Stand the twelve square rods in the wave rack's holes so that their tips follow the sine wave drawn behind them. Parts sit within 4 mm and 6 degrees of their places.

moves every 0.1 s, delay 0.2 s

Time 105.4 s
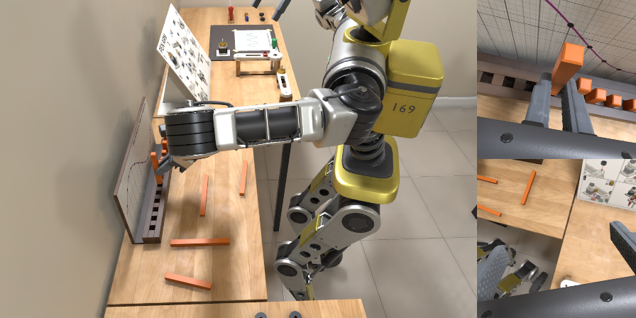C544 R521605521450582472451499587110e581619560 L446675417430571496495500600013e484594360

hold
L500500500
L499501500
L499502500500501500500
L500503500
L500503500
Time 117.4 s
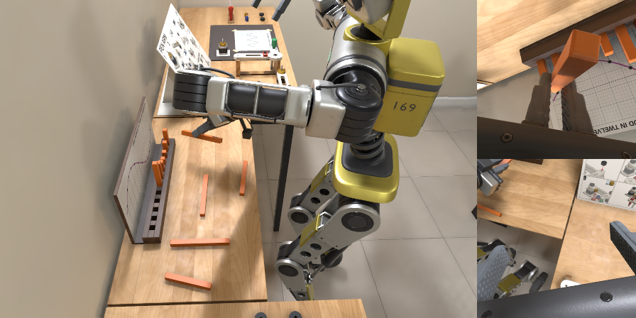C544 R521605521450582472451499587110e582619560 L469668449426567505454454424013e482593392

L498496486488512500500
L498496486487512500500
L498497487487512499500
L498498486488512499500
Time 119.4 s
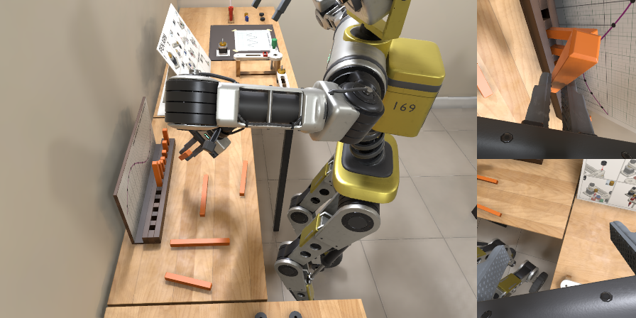C544 R521605521450582472451499587110e582619560 L465665422433574505435439546013e486582362

L496501491487512500500e502504488
L496501491487512500500e503504488
L496501492488513500500e503504488
L495501492488513499500e503505488
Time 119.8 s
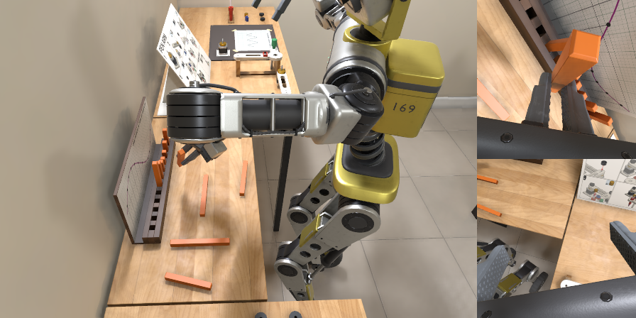C544 R521605521450582472451499587110e582619560 L463666418434575503446450568013e487584357

L494500492487512500500e502505490
L495501492487512500500e502506491
L495501493488512500500e503505491
L494500493488513500500e503504492
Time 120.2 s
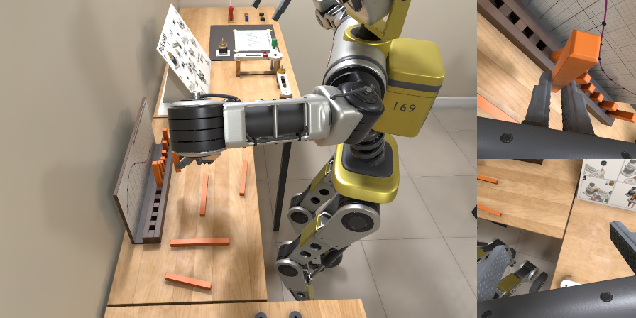C544 R521605521450582472451500587110e582619560 L461666414435576501460465585013e488586353

L494500493487513500500e503505492
L494500494487512500500e502506493
L493502494487512500500e502507494
L492501495488512500500e502505495
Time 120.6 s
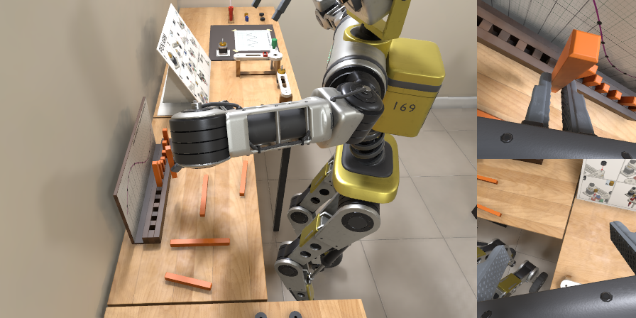C544 R521605521450582472451499587110e582619560 L459666411436577499477483596013e489589349

L492501496489511499500
L491501497491509500500
L487504497495505500500
L483506497
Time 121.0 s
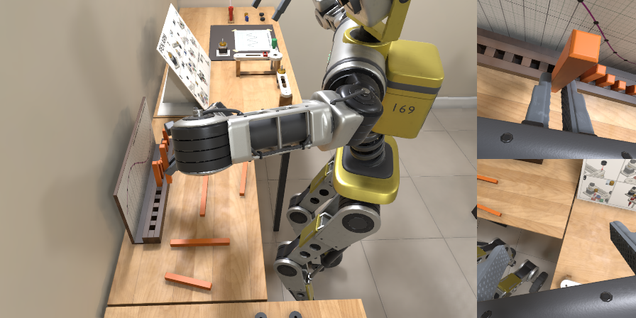C544 R521605521450582472451499587110e581619560 L455667409436577496493499600013e490589348

L483508499
L487510501
L491510502500501500500
L495510501
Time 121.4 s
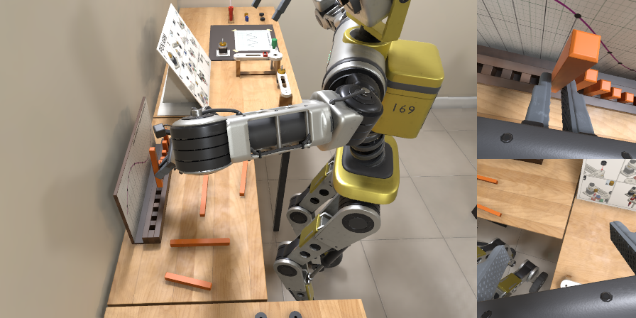C544 R521605521450582472451499587110e581619560 L448670409436577496494500600013e489590349

L497508501
L499506501
L500504500
L500503500e500506499
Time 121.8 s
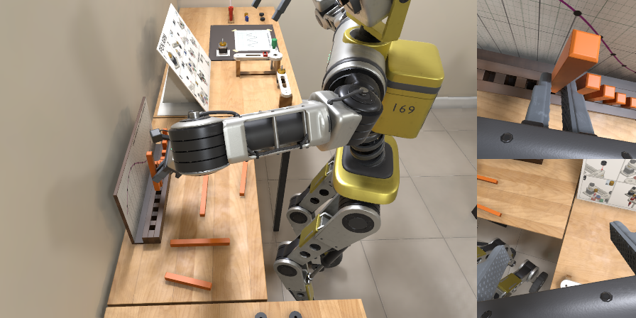C544 R521605521450582472451499587110e581619560 L446674409436577497495500600013e488592351

L500502500
hold
hold
L500501500
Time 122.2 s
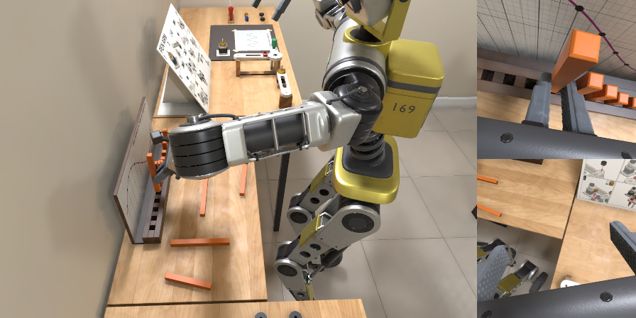C544 R521605521450582472451499587110e582619560 L446675409436577497495500600013e488594350

L500503500
L500504500
L500503500
L500503500
L500504500
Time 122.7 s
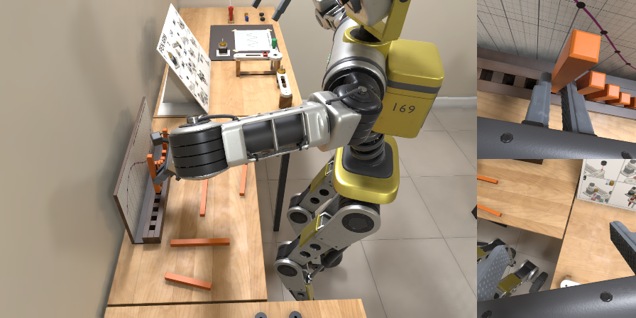C544 R521605521450582472451499587110e582619560 L446676409436577497495500600013e488595350

L500504500
L500504501
L500506501
L500507500
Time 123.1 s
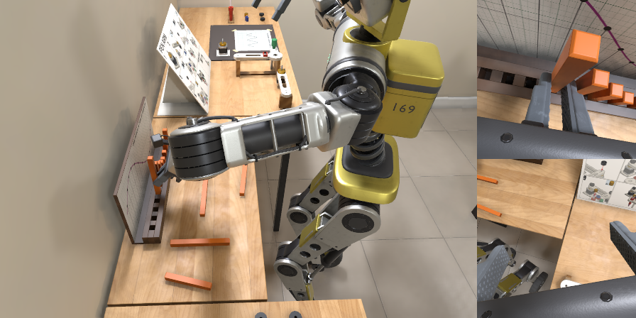C544 R521605521450582472451499587110e582619560 L446678409436577497495500600013e488596351

L500507500
L500507500
L500506500
L500505500
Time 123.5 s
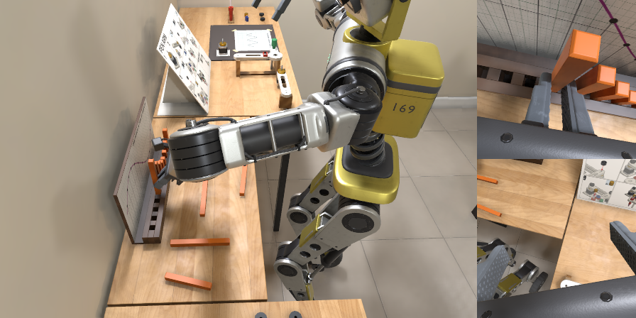C544 R521605521450582472451499587110e582619560 L446681409436577497495500600013e487598352

L500504500
hold
L500501500
hold
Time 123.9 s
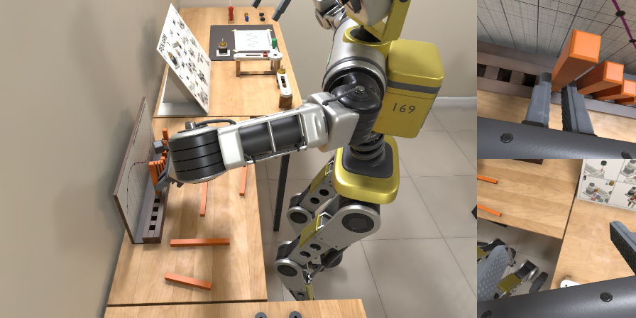C544 R521605521450582472451499587110e582619560 L446682409436577497495500600013e487599352

hold
hold
L500500500500500500514
L500500500500500500508
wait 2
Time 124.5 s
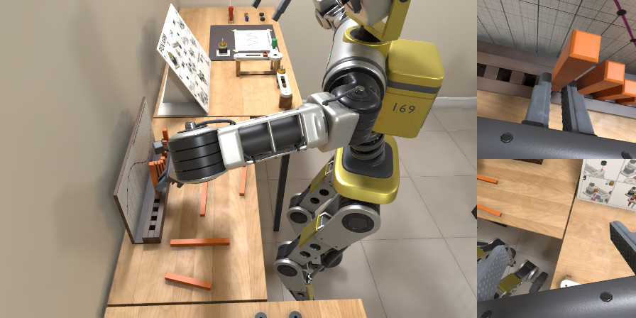C544 R521605521450582472451499587110e582619560 L446683409436577497495500600027e487599352

hold
hold
hold
hold
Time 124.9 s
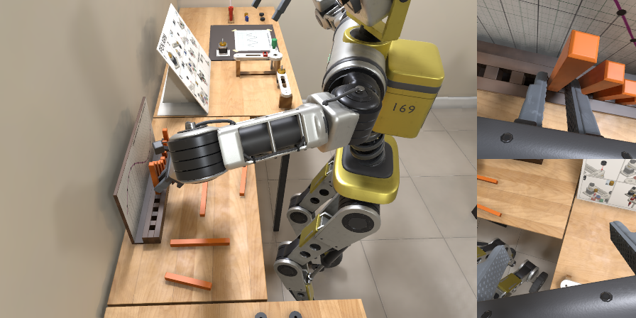C544 R521605521450582472451499587110e582619560 L446683409436577497495500600021e487599352

hold
hold
L504495500
L508490500
L512485500
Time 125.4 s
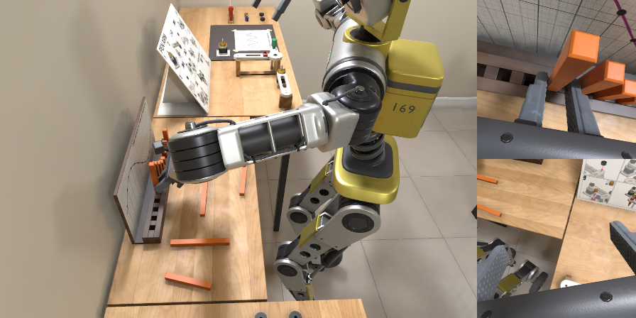C544 R521605521450582472451499587110e582619560 L446682409436577497495500600021e487598352

L515482500501499499513
L518483501505496496500
L519486502508492492500
L518489502510490490500
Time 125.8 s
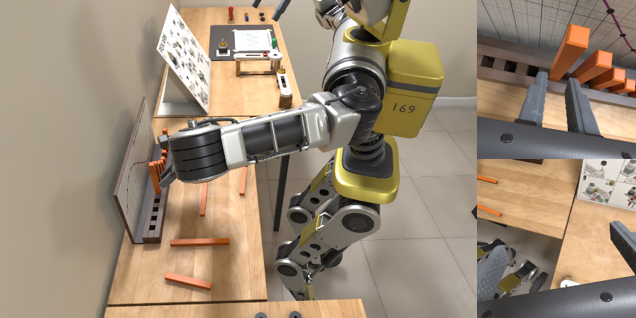C544 R521605521450582472451499587110e582619560 L452676410437578497494498600035e489595349

L517493501510489490500
L515496501510490490500
L513497502511490490500
L512498502511490489500
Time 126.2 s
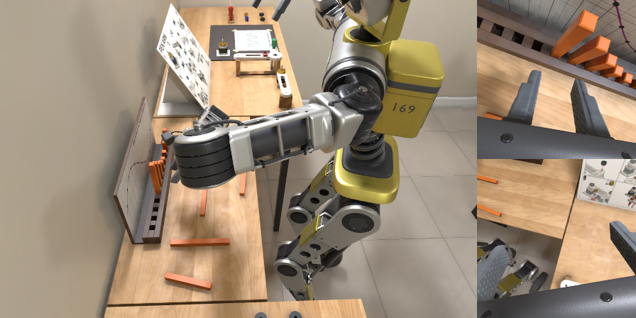C544 R521605521450582472451499587110e582619560 L460671410449586501478486596034e492594344

L512499502511490489500
L511500503511489490500
L511501502511489490500
L510501502511490490500
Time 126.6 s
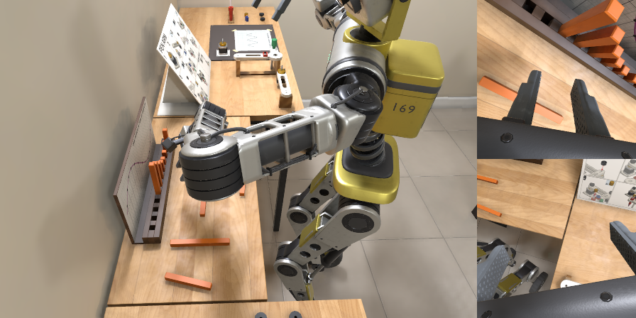C544 R521605521450582472451499587110e582619560 L465671411462592509460475588034e495595339

L509501502511490489500e507500490
L508501503511490489500
L508502503510490490500
L508503502510490490500
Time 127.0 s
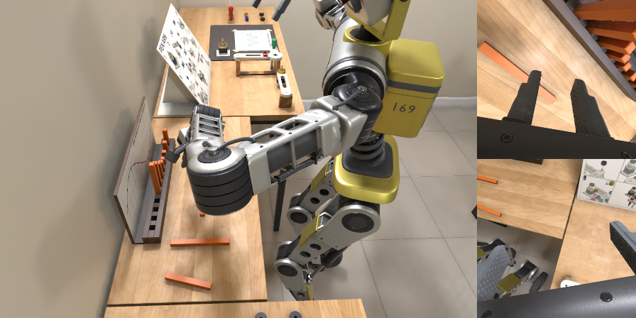C544 R521604521450582472451499587110e582619559 L469671412474595520443468576034e498595334

L508502503511490490500
L508503503511490490500
L507503503511490490500
L505503503511490489500
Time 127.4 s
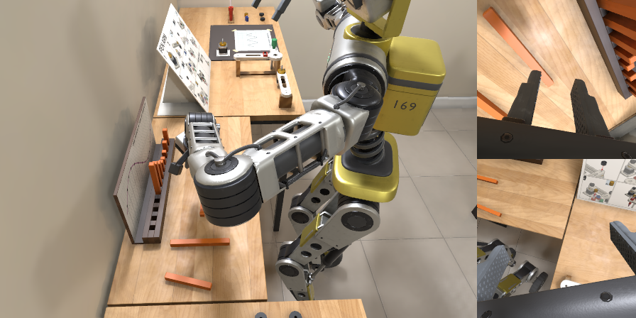C544 R521605521450582472451499587110e582619559 L473672414485594532427467561034e502598330

L504504503511489489500
L505504503511489490500
L505504503511490490500
L504505503511490490500
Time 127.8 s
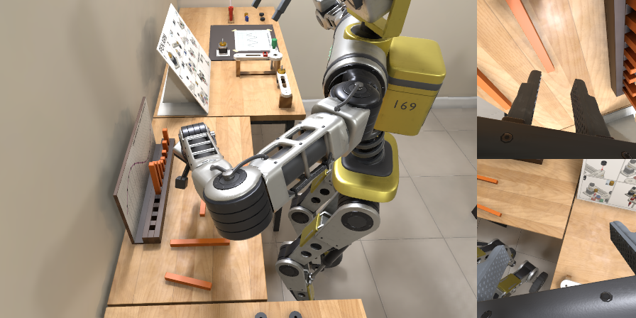C544 R521605521450582472451499587110e582619559 L475674415493589545414471543034e505600327

L503505503511490490500
L503505503511490490500
L503506503510490490500
L502508503510490489500
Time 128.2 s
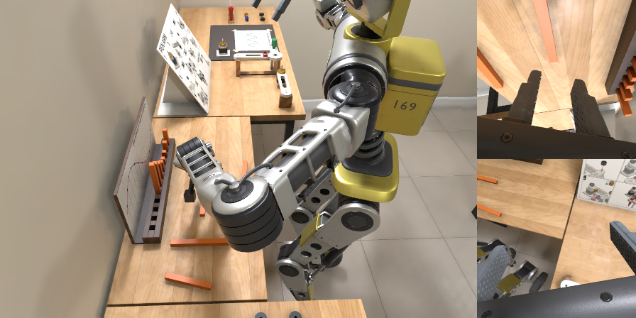C544 R521605521450582472451499587110e582619559 L477676416498581559405479524034e508603324

L501508503511490490500
L500508502510491491500
L500509501508492492500
L500510502506494494500
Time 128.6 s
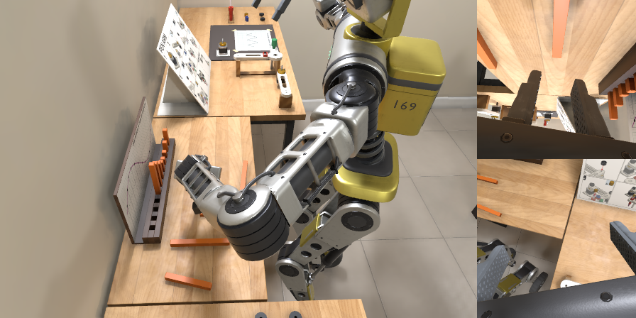C544 R521605521450582472451499587110e582619559 L478679418499571571401492507034e510607323

L500510502505496496500
L500509501
L500508500
L500506500
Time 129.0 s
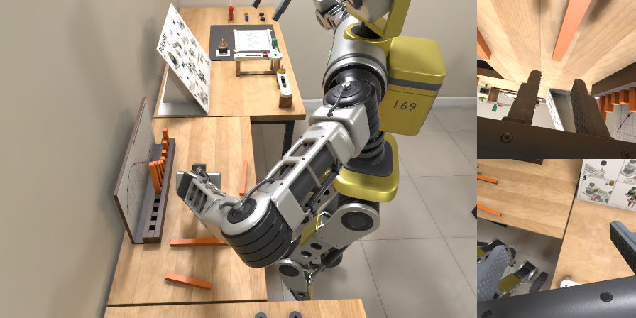C544 R521605521450582472451499587110e582619559 L478683418499564577400500499034e511611324

L500504500
L500502500
hold
hold
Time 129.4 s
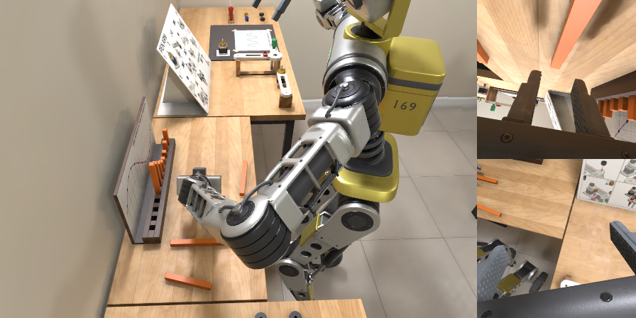C544 R521605521450582472451499587110e582619559 L477685418499564577400500499034e510612324

L500505500
L500510501
L500513501
L500512501
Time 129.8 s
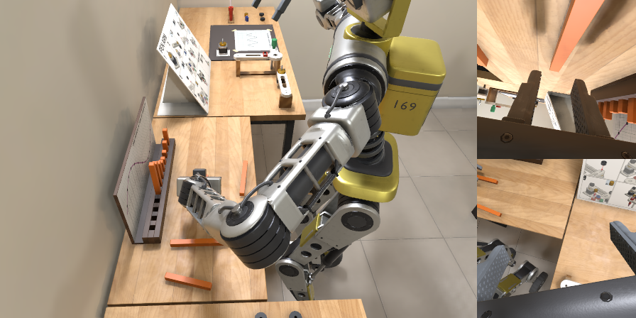C544 R521605521450582472451499587110e582619559 L477688418499564577400500499034e510613325

L500511501500499500500
L500510502
L500507501
L500505500
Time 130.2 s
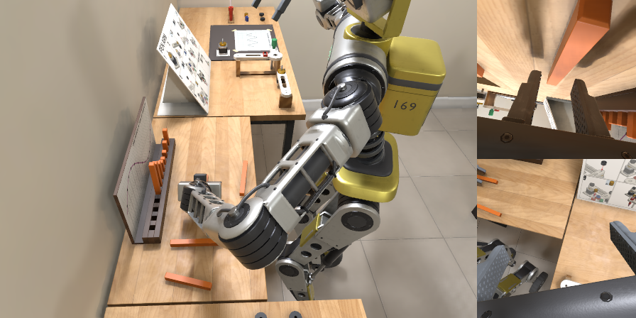C544 R521605521450582472451499587110e582619559 L478692419499564577400500498034e509616326

L500503500
hold
L500501500
hold
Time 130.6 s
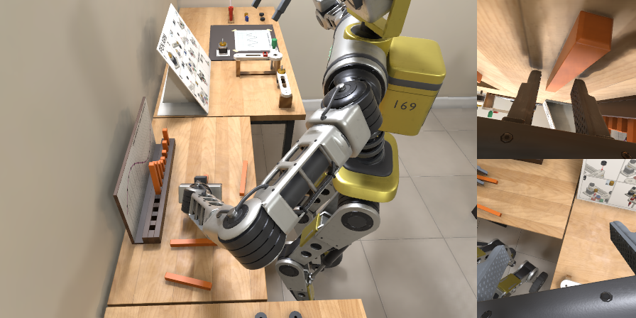C544 R521605521450582472451499587110e582619559 L477694419498564577400500498034e509617327

hold
hold
L500500501500500500466
hold
L500500500
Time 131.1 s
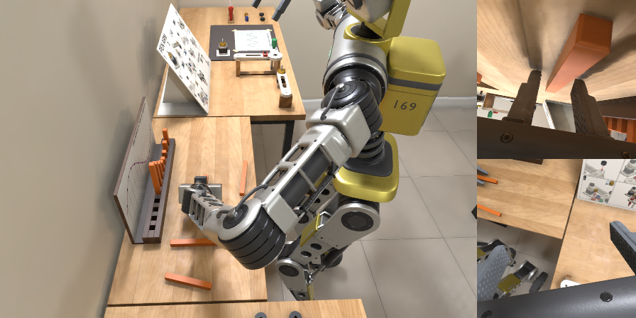C544 R521605521450582472451499587110e582619559 L478694419498564577400500498031e509617327

hold
hold
hold
L500490500
L500480499
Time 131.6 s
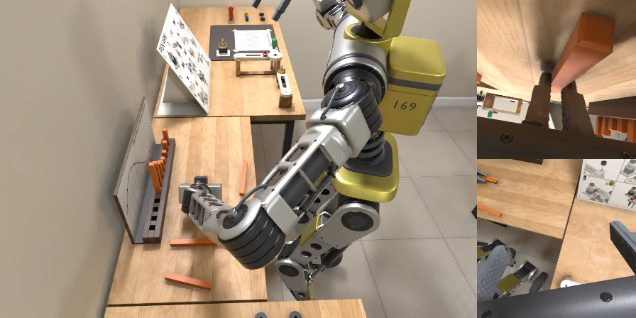C544 R521605521450582472451499587110e582619559 L477694419498564577400500498013e509617327

L501471498498502501500e500478493
L502467498496504503500
L501467497493507506500
L500471495491509509500
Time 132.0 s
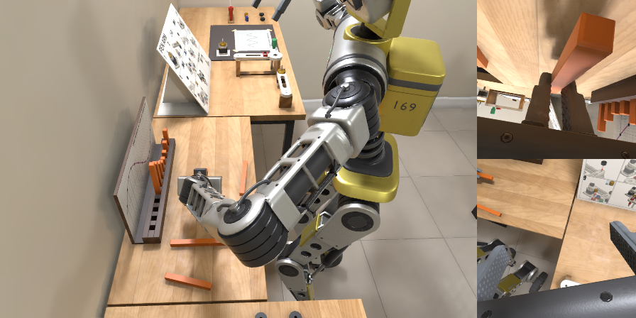C544 R521605521450582472451499587110e582619559 L478683418499566575400497501013e509609324

L499477494490510510500
L498482494489510510500
L498487493489511510500
L497490493489511510500
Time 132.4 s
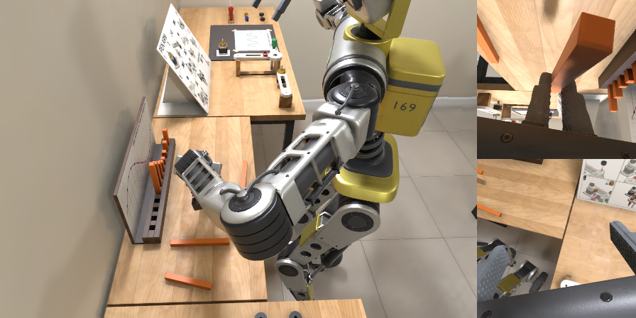C544 R521605521450582472451499587110e582619560 L478672416499577564403485516013e510602322

L496492493489510510500
L496493493489510510500
L495494493489510510500
L495495493490511510500
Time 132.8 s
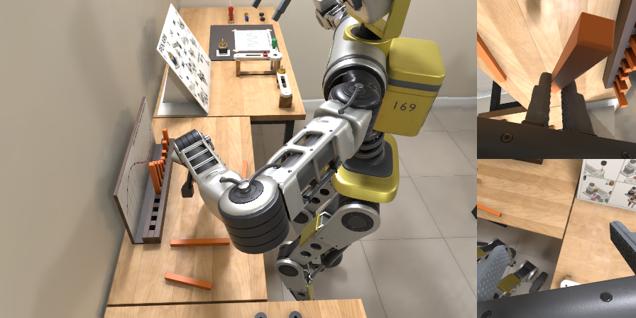C544 R521605521450582472451499587110e582619560 L476668413495586551410475535013e509599323

L495496493490511510500
L495497494489510511500e494492505
L494498494489510511500
L493499494489510510500
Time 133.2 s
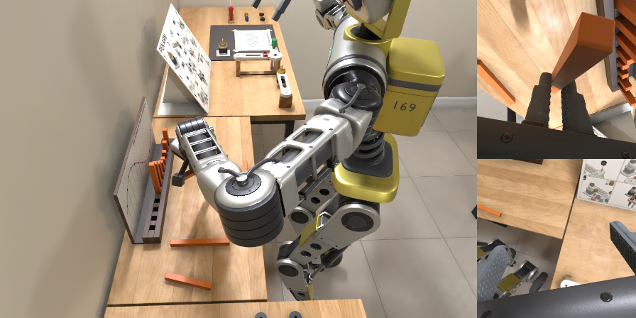C544 R521605521450582472451499587110e582619559 L474667410489592538421469553013e507597325

L493500494489510510500
L493500494489510510500
L493500495489510510500
L492500495489510510500
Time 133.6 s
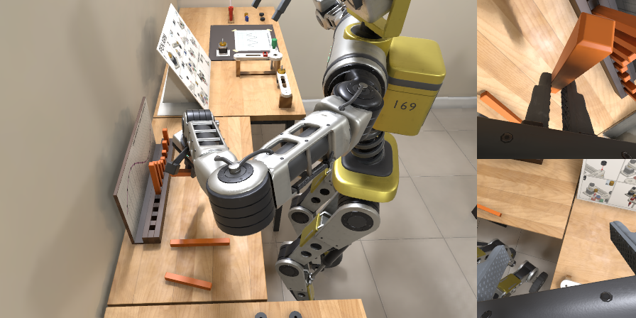C544 R521605521450582472451499587110e582619559 L471666407479595524436468569013e504595328

L492500495489511510500
L492500495490511510500
L492500495490510511500e494495507
L491500496489510511500
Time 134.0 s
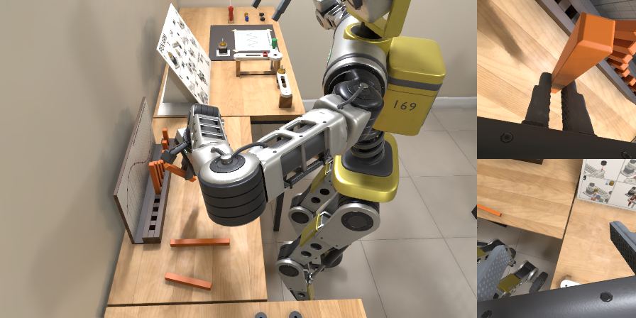C544 R521605521450582472451499587110e582619559 L468666405468594513453472583013e501594330

L490500496489510510500
L490501496489510510500
L489500496489510510500
L489500497489510510500
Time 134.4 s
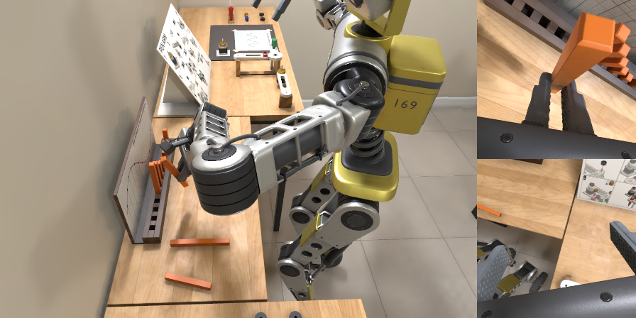C544 R521605521450582472451499587110e582619559 L463666403455589504470481593013e499593334

L489500498490510510500
L488500498490510510500
L488500498491509509500
L488501499492507508500
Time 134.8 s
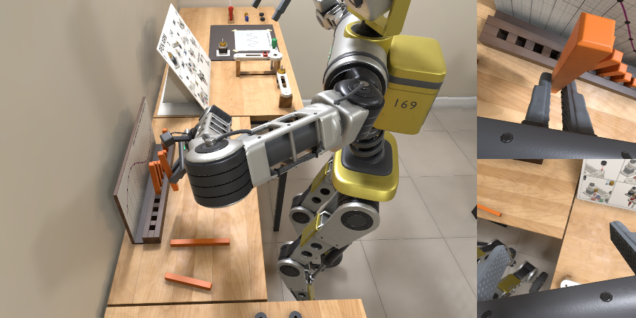C544 R521605521450582472451499587110e582619559 L458666402442582498487493599013e496593337

L484504500495504505500
L480506500
L482508500500501500500e497499505
L487509500
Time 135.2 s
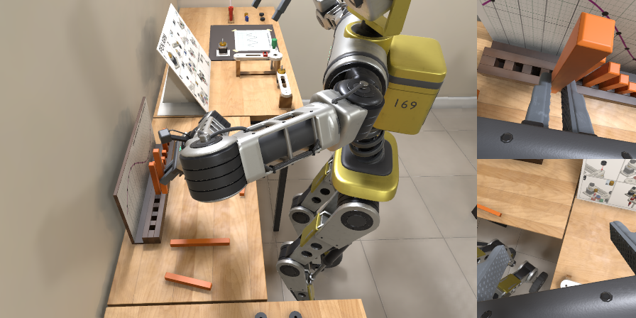C544 R521605521450582472451499587110e582619559 L451668402436577496494500600013e494594340

L491509501
L495509501
L498508501
L499507500
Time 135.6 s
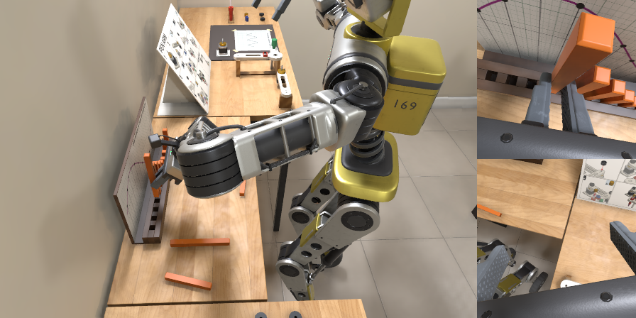C544 R521605521450582472451499587110e582619559 L447672402436577497495500600013e493594342

L500505499
L500503500
L500501500
hold
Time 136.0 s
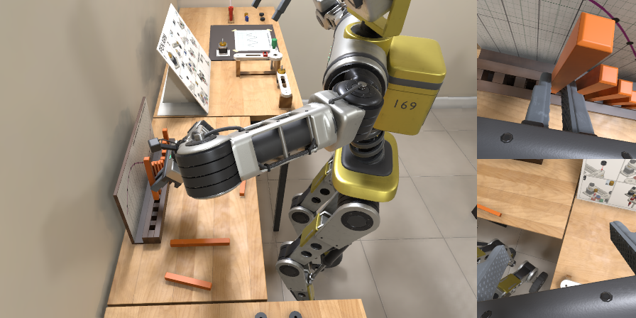C544 R521605521450582472451499587110e582619559 L447674402436577497495500600013e492596342

hold
Re493505498 L500501500
L499503500
L499504500
L500504500
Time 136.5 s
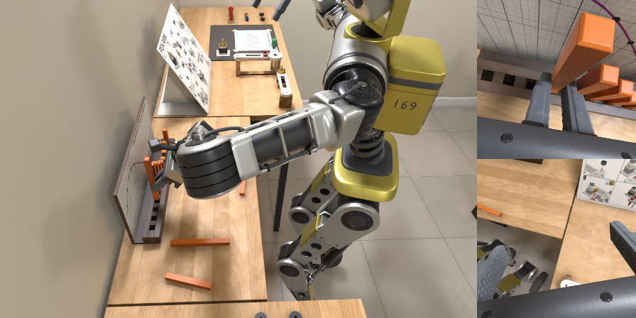C544 R521605521450582472451500587110e580620559 L447675402436577497495500600013e492596342

L501504500
L500504500
L500504500
L500504500
